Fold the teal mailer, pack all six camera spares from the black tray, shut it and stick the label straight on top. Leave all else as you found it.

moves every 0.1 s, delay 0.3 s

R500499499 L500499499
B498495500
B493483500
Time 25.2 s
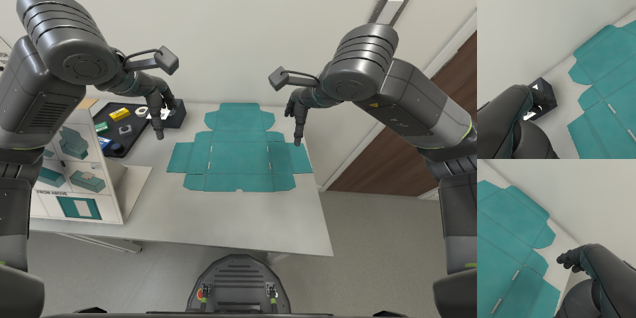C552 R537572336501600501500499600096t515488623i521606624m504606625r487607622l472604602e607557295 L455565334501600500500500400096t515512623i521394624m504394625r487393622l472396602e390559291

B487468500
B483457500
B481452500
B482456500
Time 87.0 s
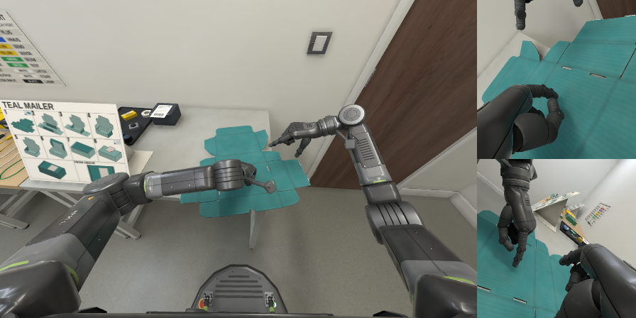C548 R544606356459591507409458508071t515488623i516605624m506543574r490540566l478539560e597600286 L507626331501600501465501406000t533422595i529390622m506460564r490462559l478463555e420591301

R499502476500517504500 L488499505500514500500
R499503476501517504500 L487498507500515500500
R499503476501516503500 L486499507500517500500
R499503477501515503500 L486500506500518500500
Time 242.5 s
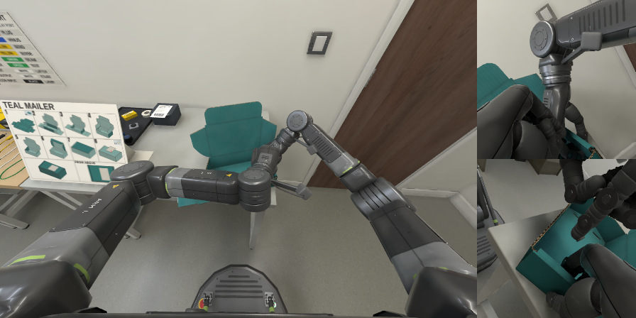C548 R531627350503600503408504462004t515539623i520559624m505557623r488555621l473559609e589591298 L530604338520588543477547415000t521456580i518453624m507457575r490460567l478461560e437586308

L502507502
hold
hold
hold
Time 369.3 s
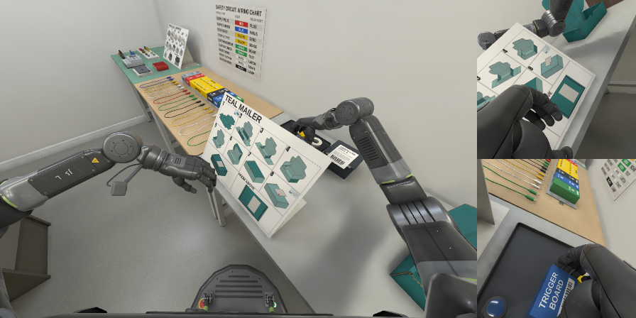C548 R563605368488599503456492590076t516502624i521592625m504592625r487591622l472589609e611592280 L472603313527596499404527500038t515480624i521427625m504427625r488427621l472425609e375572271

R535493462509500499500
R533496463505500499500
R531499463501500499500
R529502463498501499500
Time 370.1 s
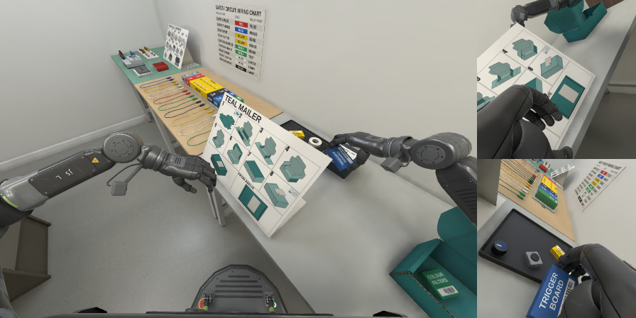C548 R590601341490597524456475586075t515502624i521592625m504592625r487592622l472589609e633581238 L472603313527596499404527500038t515480624i521427625m504427625r488427621l472425609e375572272

R521506455492505495500
R520507454492505495500
R519508454492506495500
R518508454492507495500
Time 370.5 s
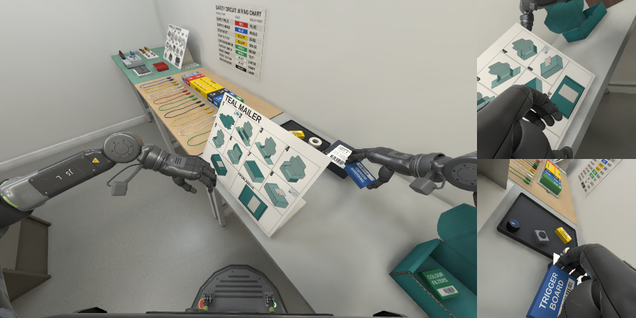C548 R598603326496598517459482590075t515502624i521592625m504592625r487591622l472589609e631585228 L472603313527596499404527500038t515480624i521427625m504427625r488427621l472425609e375572272

R518507454492507496500
R517506454492507496500
R518505453493507497500
R518504454494508498500
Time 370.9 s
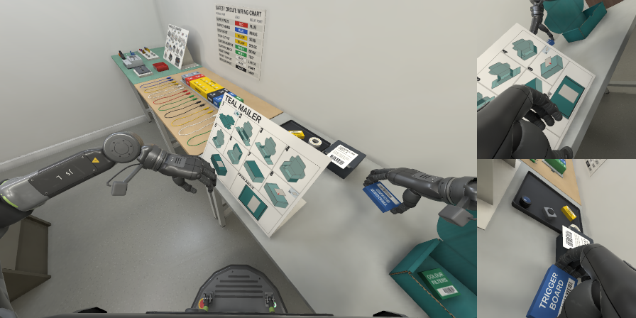C548 R607606305505600507466495594075t515502624i521592625m504592625r487591622l472589609e623594212 L472603313527596499404527500038t515480624i521427625m504427625r488427621l472425609e375572272

R519503453496508500500
R520502453497508501500
R521501451498509503500
R522501448499510505500
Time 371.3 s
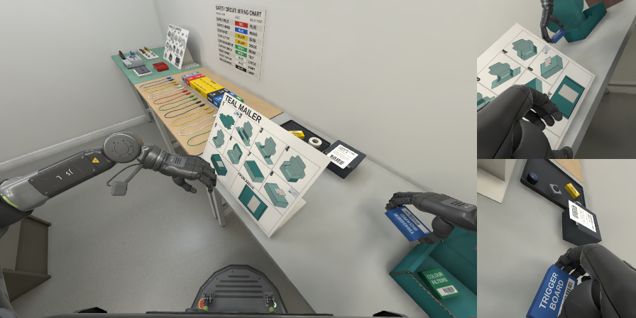C548 R615607287509600499476503597075t515502624i521592625m504592625r487591622l472589609e614598199 L472603313527596499404527500038t515480624i521427625m504427625r488427621l472425609e375572272

R523501445500511507500
R523500445501512508500
R522500446501513509500
R520501450501512509500
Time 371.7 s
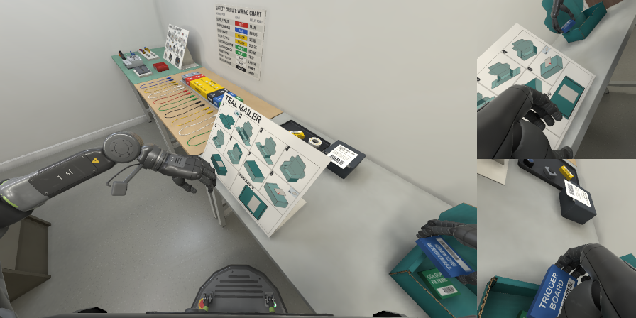C548 R622607270506600498485503599075t515502624i521592625m504592625r487591622l472589609e604601190 L472603313527596499404527500038t515480624i521427625m504427625r488427621l472425609e375572272

R517502457501511509500
R514502466501509507500
R509501477501506505500
R504500488
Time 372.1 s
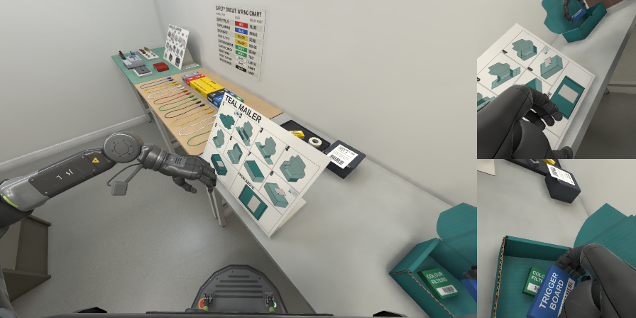C548 R632607246493600501503499600075t515502624i521592625m504592625r487591622l472589609e591602180 L472603314527596499404527500038t515480624i521427625m504427625r488427621l472425609e375572273

hold
R500500501
R500500502499501500500
hold
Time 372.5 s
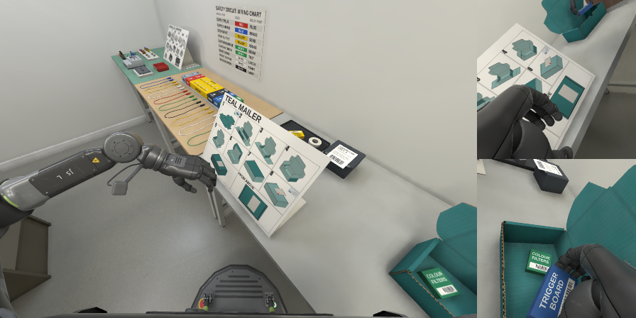C548 R635607238487599503510498599075t515502624i521592625m504592625r487591622l472589609e589601178 L472603314527596499404527500038t515480624i521427625m504427625r488427621l472425609e375572273

R499499501
R499501501
R499509501
R499519501
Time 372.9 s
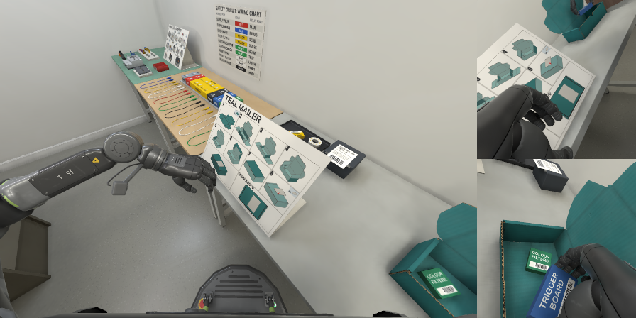C548 R635608238487599503511499599075t515502624i521592625m504592625r487591622l472589609e589601178 L472603314527596499404527500038t515480624i521427625m504427625r488427621l472425609e375572273

R498525501
R499527501
R499526501
R499525501
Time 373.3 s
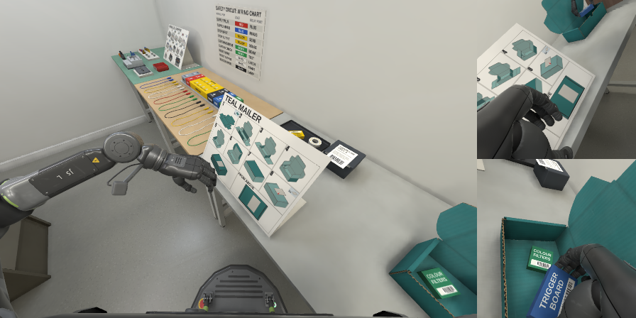C548 R635613238487599502511499599075t515502624i521592625m504592625r487591622l472589609e586604179 L472603314527596499404527500038t515480624i521427625m504427625r488427621l472425609e375572273

R499522501
R500517501t500511501i499494501m500497500r501498500
R500510501t500504500i500498500m500499500r500499500
Rt500499500i500501500m500501500r500501500
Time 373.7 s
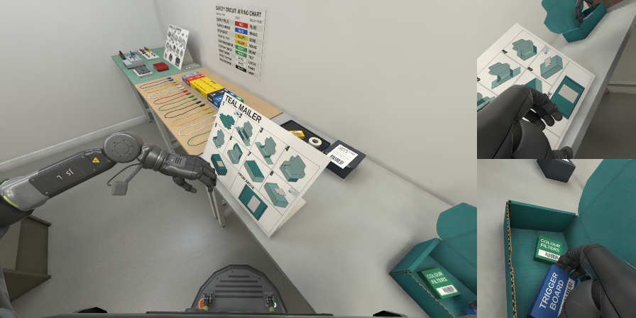C548 R634623239487599503511499599075t515502624i521592625m504592625r487591622l472589609e581607180 L472603314527596499404527500038t515480624i521427625m504427625r488427621l472425609e375572273

Rt500499500m500502500r500502500l500501499
Rt500499500i500502500m500502500r500502500l500502499
Rt500498500i500502500m500503500r500503500l500504499
Rt500495500i500505500m500504500r500505500l500507498
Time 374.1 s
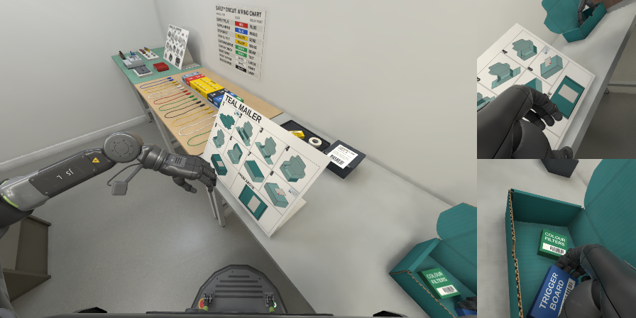C548 R634627239487599503511499599078t515500624i521593625m504593625r488592621l472589609e580608180 L472603314527596499404527500038t515480624i521427625m504427625r488427621l472425609e375572273

Rt500496500i500504500
Rt500498500i500502500l499507497
hold
hold
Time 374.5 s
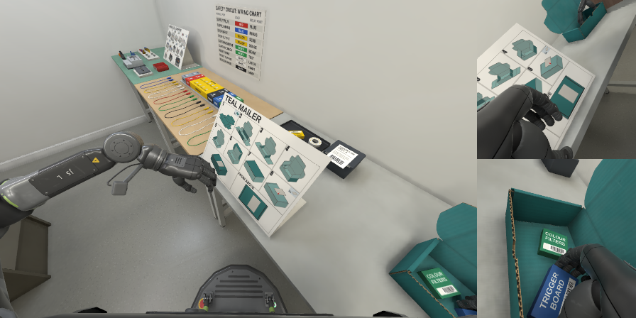C548 R634627239487599503511499599086t515496624i521597625m504597625r488597622l473593608e580608180 L472603314527596499404527500038t515480624i521427625m504427625r488427621l472425609e375572273

hold
hold
hold
R499499502
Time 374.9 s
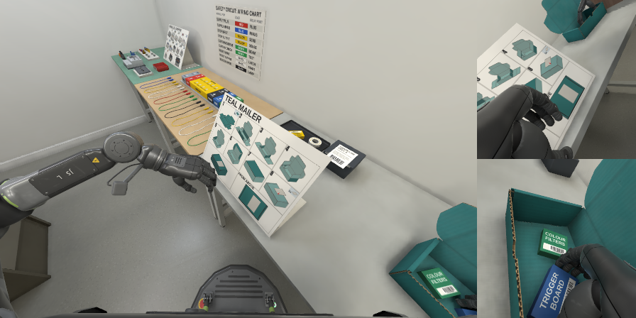C548 R634627239487599503511499599088t515495624i521598625m504598625r488598622l472598606e580608180 L472603314527596499404527500038t515480624i521427625m504427625r488427621l472425609e375572273

hold
hold
R500500501
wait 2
R500490501
R500480501
R500472501
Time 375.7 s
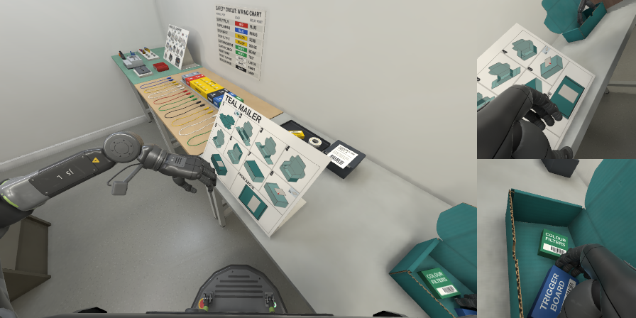C548 R634627239487599503511499599088t515495624i521598625m504598625r488598622l472598606e580608180 L472603314527596499404527500038t515480624i521427625m504427625r488427621l472425609e375572273

R499469501
R498467501
R497468502
R496477505500499500500
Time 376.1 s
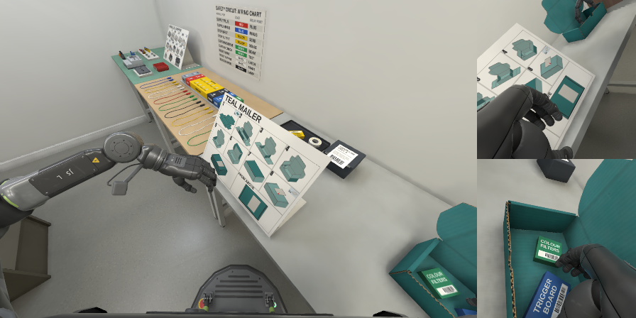C548 R634618239488599502511499599088t515495624i521598625m504598625r488598622l472598606e584605179 L472603314527596499404527500038t515480624i521427625m504427625r488427621l472425609e375572273

R494486509500497500500e508499503
R491493518500494498500
R488496527500490497500t500503500i500497500m500497500r500498500l500501500
R484498537500486495500t500505501i500497501m500498501l500498501
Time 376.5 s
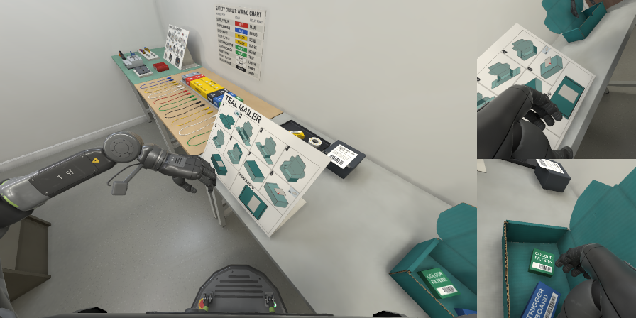C548 R633608240488599502509499600088t515495624i521598625m504598625r488598622l472598606e588602178 L472603314527596499404527500038t515480624i521427625m504427625r488427621l472425609e375572273

R480498545500483494500t500503500i500498500m500497500r500498500l500501500
R478498550500482493500t500503500i500498500m500499500r500497500l500497501
R478498553500483494500t500507501i500496500m500498500r500496500l500497501
R478499554500485495500t500502500i500497500m500497500l500499501
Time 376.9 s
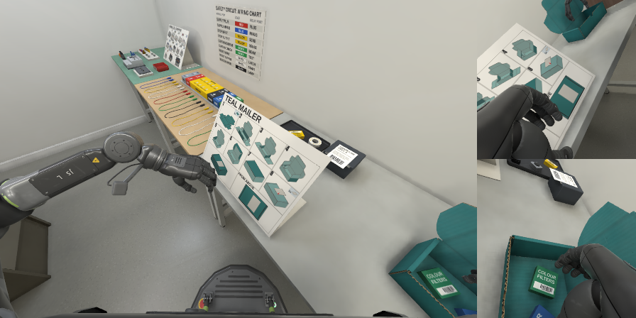C548 R627608253494600501492499600082t515499625i521596626m504595625r488596621l472597606e595603183 L472603314527596499404527500038t515480624i521427625m504427625r488427621l472425609e375572273

R479499553500488496500t500504500m500498500l500498501
R479498550501493497500t500499499m500498500
R480497546501497499500t500502500i500498500r500498500l501497501
R480497543501500501500t500500499m500498500
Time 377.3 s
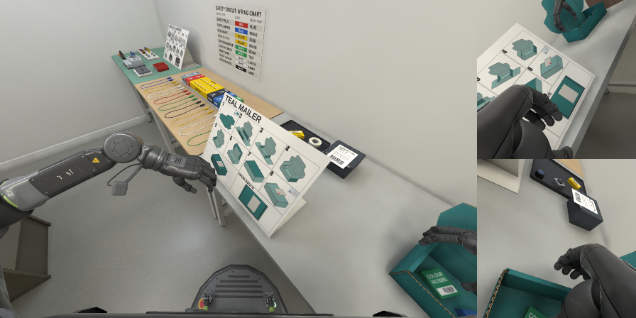C548 R620607271501600499473501596074t515503625i521592626m504593625r488593621l472595607e604601190 L472603314527596499404527500038t515480624i521427625m504427625r488427621l472425609e375572272

R480496543502500502500t500504500
R481496542502501503500t500509500i500496500m500497500
R481496542503501504500t500501500i500498500r500497500l500498501
R482496542503502505500t500502500
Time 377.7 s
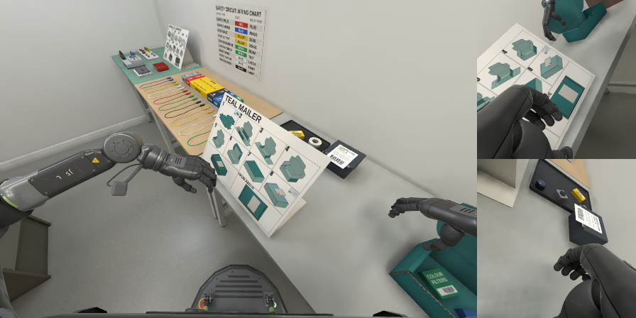C548 R611606291501600500468501595071t515505624i521590626m504591625r488591621l473592608e618597205 L472603313527596499404527500038t515480624i521427625m504427625r488427621l472425609e375572272

R481496542503502506500t500496500m500499500r500498500
R481495542503502506500m500499500
R482495542504502506500t500499500i500498500m500498500r500498500l500498500
R482495543504502506500t500505500i500499500m500499500
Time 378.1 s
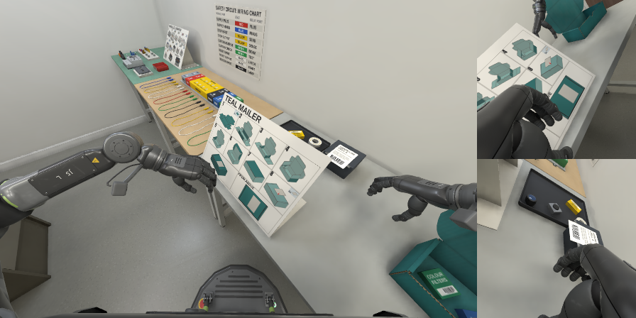C548 R603605307495600503469496595065t515508624i521588626m504589625r488588621l473590609e626592217 L472603313527596499404527500038t515480624i521427625m504427625r488427621l472425609e375572272

R482496542504502506500t500501500i500499500m500498500r500499500
R482496542503503505500i500499500m500499500
R482497542503503505500
R485497540503503504500
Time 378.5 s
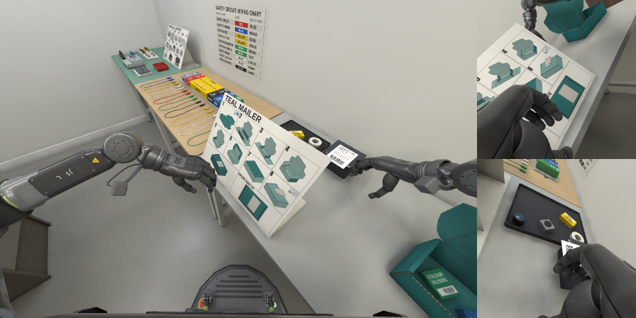C548 R595604324488599506472490595063t515509624i521587626m504587625r488587621l473588609e632583230 L472603313527596499404527500038t515480624i521427625m504427625r488427621l472425609e375572272

R486498539503503504500e496506535
R486497540503503503500e486526539
R484498541502503503500
R485498543501504500500
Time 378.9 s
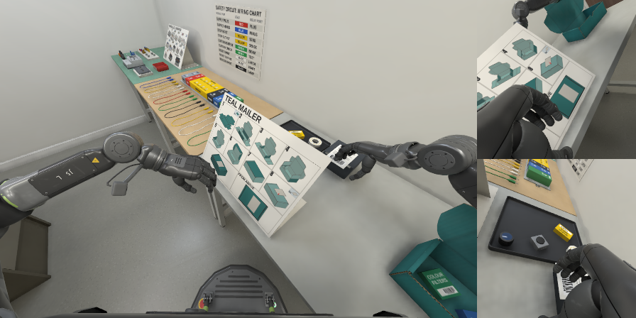C548 R589603337484598509475487596063t515508624i521586626m504586625r488587621l473588609e635575240 L472603313527596499404527500038t515480624i521427625m504427625r488427621l472425609e375572272

R485500544499504498500
R487501545498506495500
R489502545496508493500
R490504546495509491500
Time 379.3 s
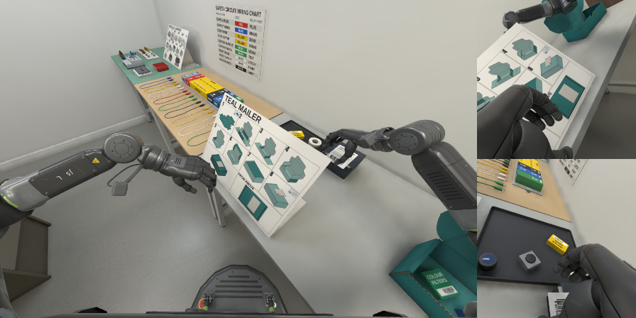C548 R583603354482598511480485597063t515508624i521586626m504586625r488587621l473588609e628585256 L472603313527596499404527500038t515480624i521427625m504427625r488427621l472425609e375572272

R490504546494508490500
R491506544495507491500
R491506543496506493500
R492510543
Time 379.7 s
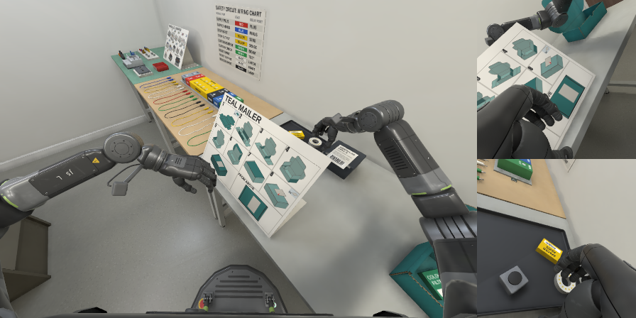C548 R579605374494600505490495599063t515508624i521586626m504586625r488587621l473588609e613587282 L472603313527596499404527500038t515480624i521427625m504427625r488427621l472425609e375572272

R491513544500502498500
R491520544
R490524544
R493525536
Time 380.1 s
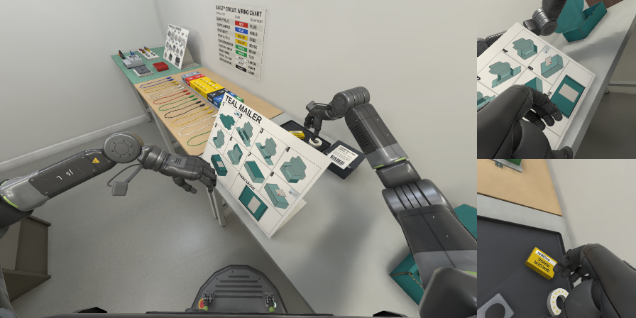C548 R576608389500600500495500600063t515508624i521586626m504586625r488587621l473588609e602584294 L472603313527596499404527500038t515480624i521427625m504427625r488427621l472425609e375572271

R495524524
R498523513
R500522505501500500500
R501519502
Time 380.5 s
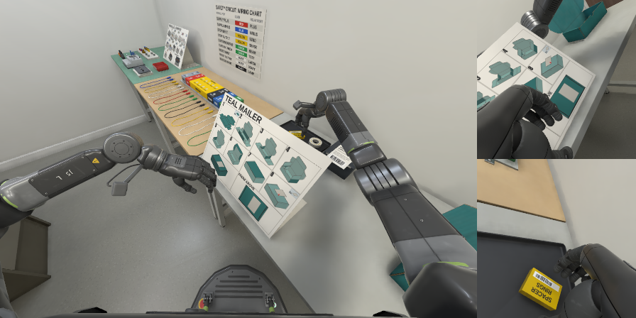C548 R572617405501600500495500600063t515508624i521586626m504586625r488587621l473588609e587579304 L472604313527596499404527500038t515480624i521427625m504427625r488427621l472425609e375572271

R501515501
R501509500
R501504499
hold
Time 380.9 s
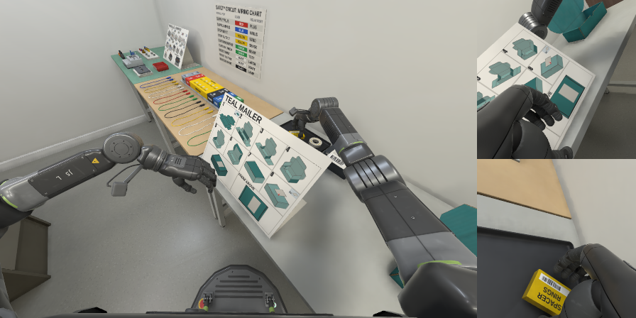C548 R572626408501600501495499600063t515508624i521586626m504586625r488587621l473588609e581579307 L472603313527596499404527500038t515480624i521427625m504427625r488427621l472425609e375572271

Rt500501500m500499500r500499500l500498500
Rt500505500i500496500m500495500r500495500l500494500
Rl500494500
Rt500505500i500495500m500495500r500495500l500494500
Rt500504500i500495500m500495500r500495500l500494500
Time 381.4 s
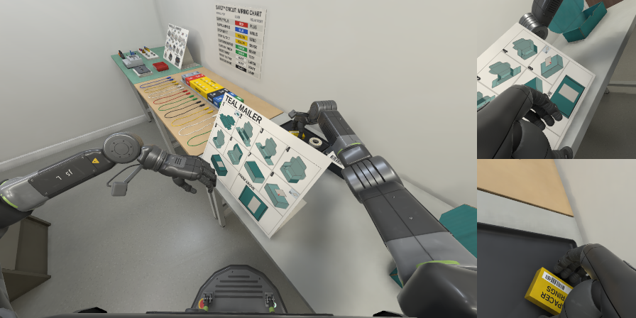C548 R572627408501600501495499600063t515508624i521586626m504586625r488586621l473587609e581580307 L472603313527596499404527500038t515480624i521427625m504427625r488427621l472425609e375572271

Rt500504500i500495500m500495500r500495500l500494500
Rt500504500i500495500m500495500r500495500l500494500
Rt500504500i500495500m500495500r500495500l500494500
Rt500504500i500495500m500495500r500495500l500494500
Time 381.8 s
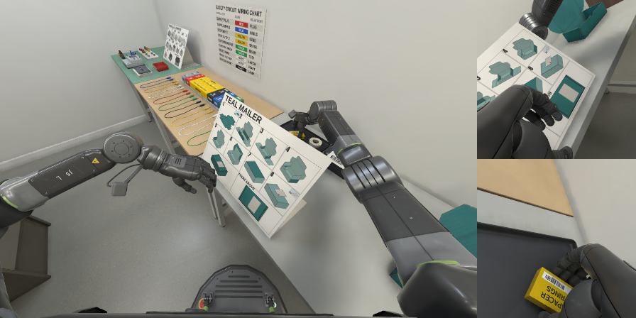C548 R572627408501600501495499600052t515514624i521580626m504580625r488580621l473579609e581580307 L472603313527596499404527500038t515480624i521427625m504427625r488427621l472425609e375572271

Rt500499500i500494500m500498500r500495500l500495500
Rt500502500i500499500r500495500l500499500
Rt500509499i500497499m500499499r500499500
Rt501516498i500496499m500497499r500499500
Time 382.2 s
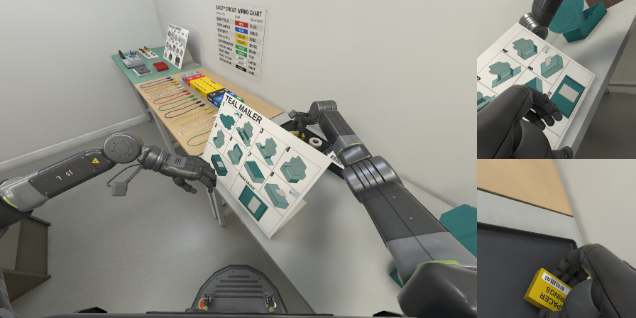C548 R572627408501600501495499600043t515517625i521574626m504574626r488574622l473571609e581580307 L472603313527596499404527500038t515480624i521427625m504427625r488427621l472425609e375572271

Rt500517497i500494499
Rt500516497i500492498m500495499l500499500
Ri500491498
Rr500497499
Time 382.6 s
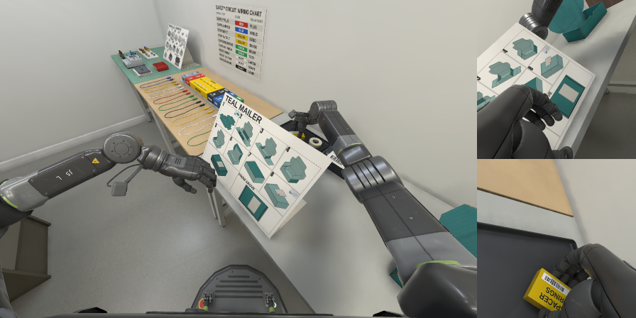C548 R572627408501600501495499600041t516518625i521574625m504574625r488573622l473570609e581580307 L472603313527596499404527500038t515480624i521427625m504427625r488427621l472425609e375572271

hold
hold
hold
hold
R500498498
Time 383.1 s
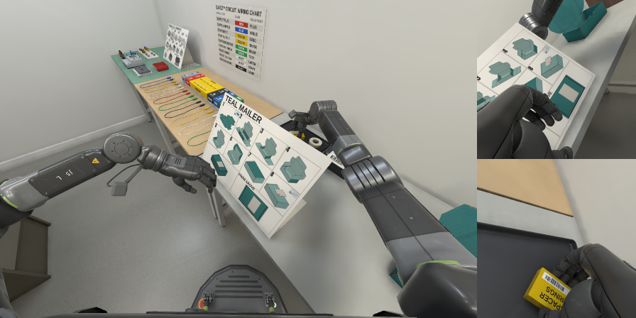C548 R572627408501600501495499600040t516518624i521573625m504573625r487573622l472569609e581580307 L472603313527596499404527500038t515480624i521427625m504427625r488427621l472425609e375572271

R500498497
hold
hold
hold
R500491498t498515497
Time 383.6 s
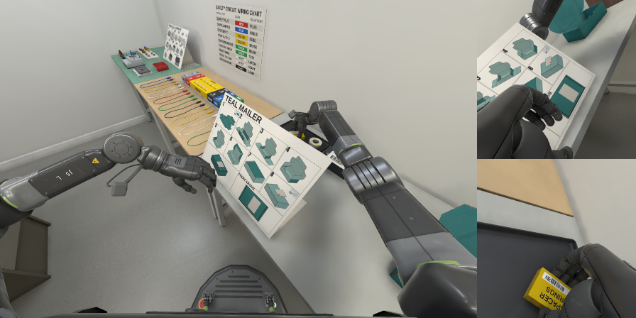C548 R572627408501600501495499600040t516518624i521573625m504573625r487573622l472569609e582580306 L472603313527596499404527500038t515480624i521427625m504427625r488427621l472425609e375572271

R500483497
R501476495
R502474492
R505471481
R507470469
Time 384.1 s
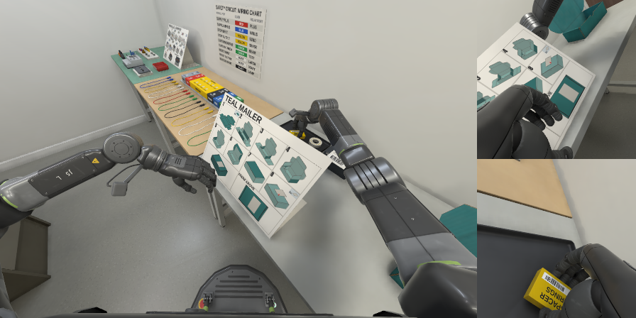C548 R572625407501600501495499600040t515518624i521573625m504573625r487573622l472569609e583580306 L472603313527596499404527500038t515480624i521427625m504427625r488427621l472425609e375572271

R510471457e542511474
R511473450
R511479448499499501500
R509483450500497503500
